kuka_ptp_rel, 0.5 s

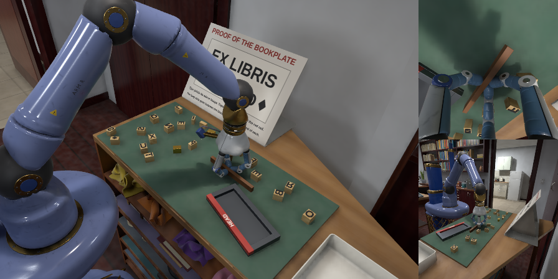R joints 0 36 -18 99 14 47 -29, 527 -110 18, 0 0 -100, 100 8 0, 9, tips 0 -19 133, 9 5 133, -7 5 134. Torso joints 452. Base. Camera 55 -555 642, 51 59 -62, 77 -64 4

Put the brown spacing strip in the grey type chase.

PTP_REL {A1 1.98, A2 -5.60, A3 -2.97, A4 1.50, A5 -2.13, A6 3.72, A7 0.44}
GRIP(0.0)
SET_thumb({thumb_x 0.0, thumb_y 6.2, thumb_z -3.6})
SET_index({index_x -9.2, index_y -5.7, index_z -5.8})
SET_middle({middle_x 3.6, middle_y -1.5, middle_z -5.9})
